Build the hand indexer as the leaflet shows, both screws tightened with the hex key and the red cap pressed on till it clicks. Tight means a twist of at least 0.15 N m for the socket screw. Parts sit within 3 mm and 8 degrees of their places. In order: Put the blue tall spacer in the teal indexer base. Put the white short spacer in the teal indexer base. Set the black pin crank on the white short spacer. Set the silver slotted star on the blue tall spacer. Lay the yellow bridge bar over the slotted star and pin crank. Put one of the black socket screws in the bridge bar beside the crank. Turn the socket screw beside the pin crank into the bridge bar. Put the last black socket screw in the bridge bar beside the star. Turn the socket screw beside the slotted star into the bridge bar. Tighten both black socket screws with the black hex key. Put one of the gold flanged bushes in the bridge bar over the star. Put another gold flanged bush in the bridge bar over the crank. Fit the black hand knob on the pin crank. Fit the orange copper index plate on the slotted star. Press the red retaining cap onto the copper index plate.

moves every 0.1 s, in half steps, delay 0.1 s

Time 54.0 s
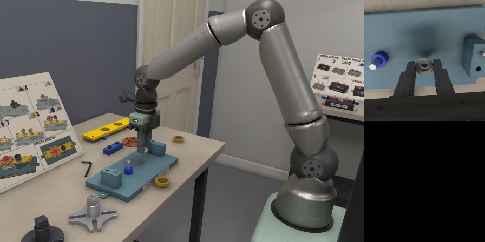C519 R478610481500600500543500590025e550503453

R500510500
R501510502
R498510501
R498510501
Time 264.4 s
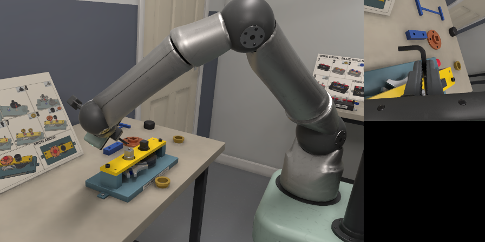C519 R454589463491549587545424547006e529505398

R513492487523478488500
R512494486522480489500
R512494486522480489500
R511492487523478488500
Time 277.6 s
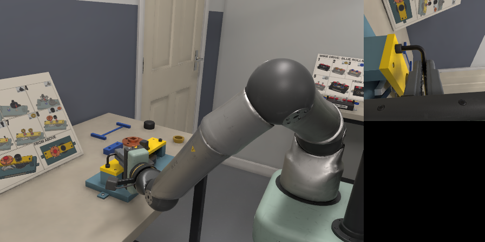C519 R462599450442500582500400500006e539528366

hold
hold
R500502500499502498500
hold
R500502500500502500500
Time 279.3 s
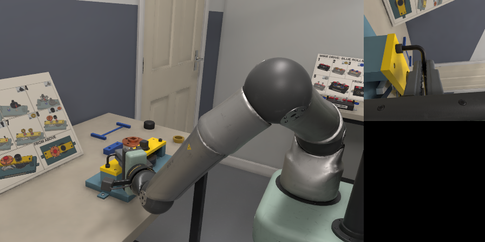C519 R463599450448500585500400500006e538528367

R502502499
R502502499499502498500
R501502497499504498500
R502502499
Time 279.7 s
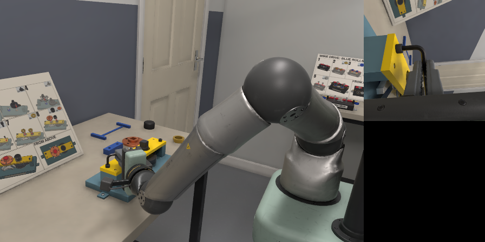C519 R463599450449500586500400500006e538528367

R502502499500502500500
hold
R501502497500504500500
R502502499
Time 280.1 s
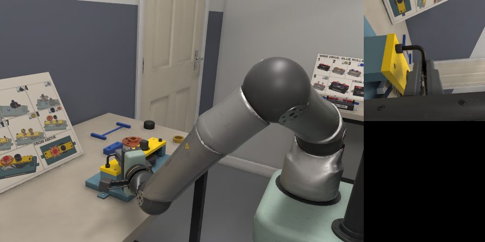C519 R463599450450500587500400500006e537528367

R500500500499502498500
R502500499499502498500
R502502499500504500500
hold
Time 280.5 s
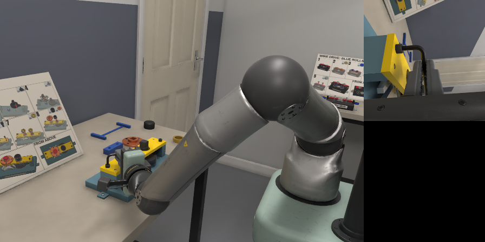C519 R463599450452501588500400501006e537527368

hold
R502502499500502500500
R502500499500504500500
hold
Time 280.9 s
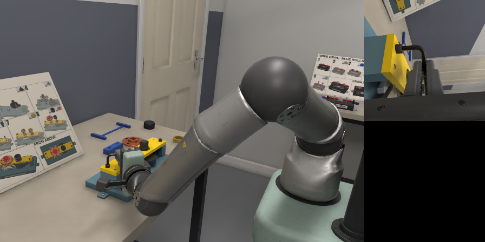C519 R463599450453500588500400500006e537527368

hold
R502500499501502497500
hold
R502500499500504500500
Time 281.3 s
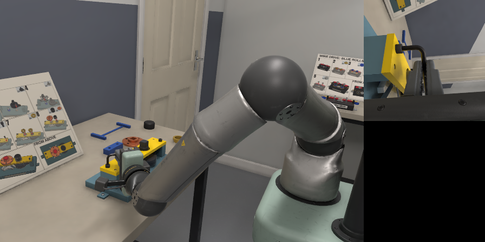C519 R463599450455501589499400500006e536527368

hold
R501500497500504500500
hold
R502502496500504500500
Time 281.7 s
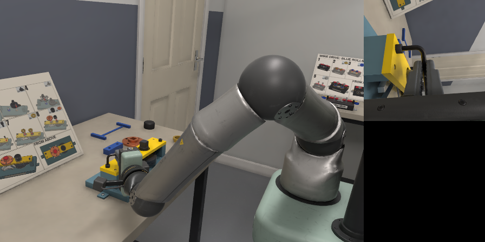C519 R463599450457501590499400500006e536527368

hold
R501502497500502500500
R501502497500502500500
R500502496500504500500
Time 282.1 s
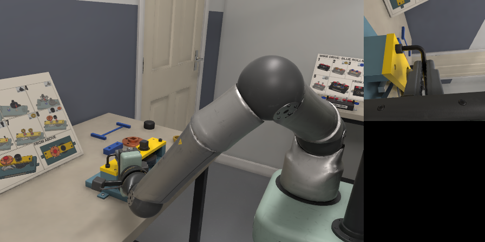C519 R463599449458500591500400500006e535527369

R501502497
R501500497499502498500
R501500497499504498500
R501502497500504500500
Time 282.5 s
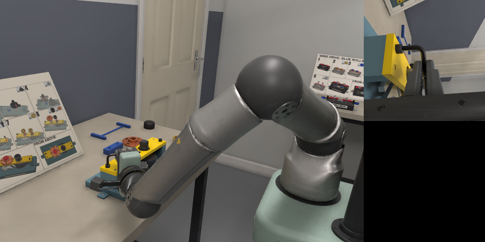C519 R463599449460501592499400500006e535527369

hold
R502502499500502500500
R502502496500504500500
hold
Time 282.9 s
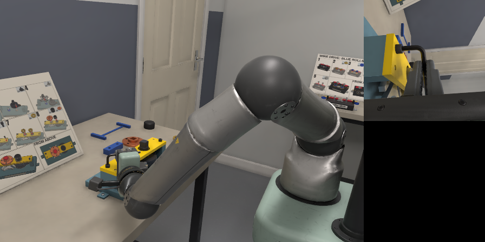C519 R463599449462500593500400500006e535527369

R502500496499504498500
R502500496499504498500
R502502496500504500500
hold
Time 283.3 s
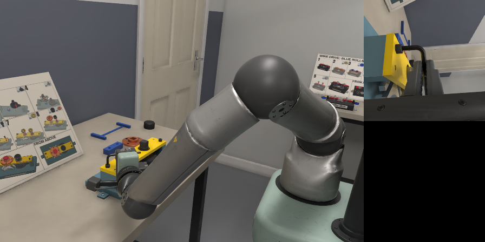C519 R463599449464500593500400500006e534527370

R502500496500504500500
hold
R502500496500504500500
hold
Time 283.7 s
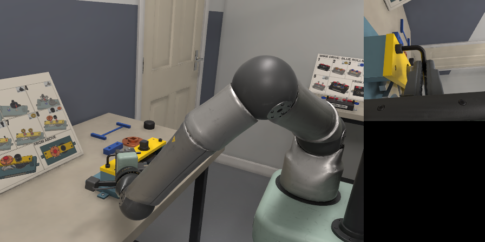C519 R463599449466500594500400500006e534528370

R501502497500504500500
hold
hold
hold
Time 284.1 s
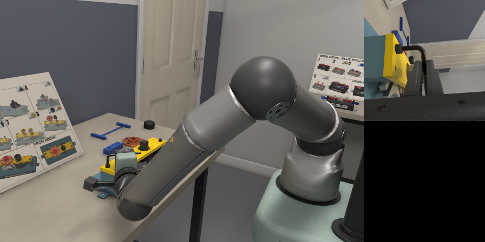C519 R463599449468500595500400500006e533528370

hold
R501502497499502498500
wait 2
R502502496500504500500
hold
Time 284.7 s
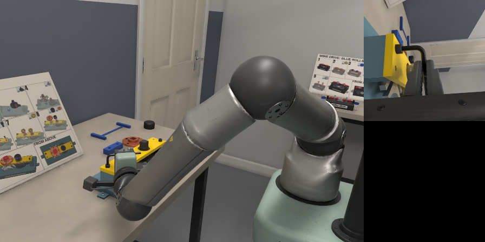C519 R463599449469500595500400500006e533528371

hold
hold
R502502496499502498500
hold
hold
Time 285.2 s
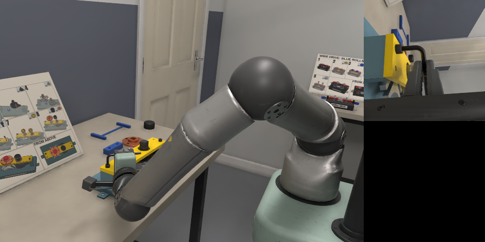C519 R463599449470500595500400500006e533528371

hold
R502502496500502500500
hold
R502502496499502498500
hold
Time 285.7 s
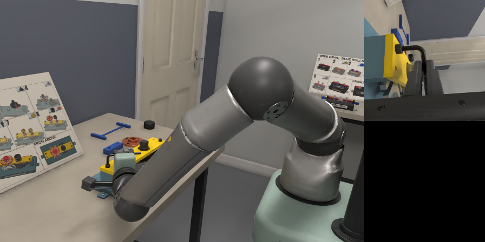C519 R463599449471500596500400500006e532528371

hold
R501502495500504500500
hold
R500500496499504498500
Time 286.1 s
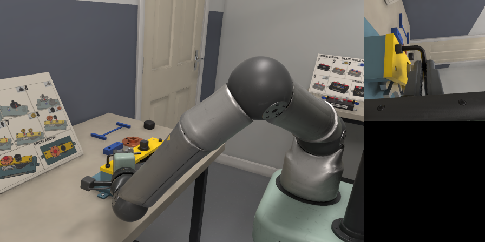C519 R463599449472500596500400500006e532528371

hold
R501500495500502500500
hold
hold
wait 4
